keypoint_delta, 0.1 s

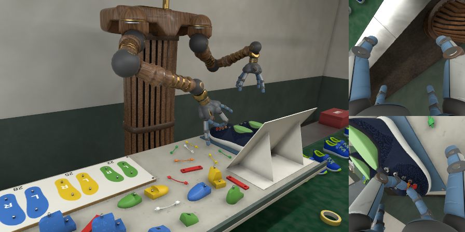R 273 467 1300, 55 80 22, -63 24 74, 5, tips 0 -12 163, 128 0 171, 0 13 163, -121 0 175. L 560 337 1800, 0 100 0, -79 0 -62, 195, tips 0 110 179, 110 0 179, 0 -110 179, -110 0 179. Base. Camera 557, 1 31 95, 100 -4 0

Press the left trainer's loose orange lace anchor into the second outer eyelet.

R500500500496501504503499496t500502498i501500499m501497498r492500496 L500500500 B500500500
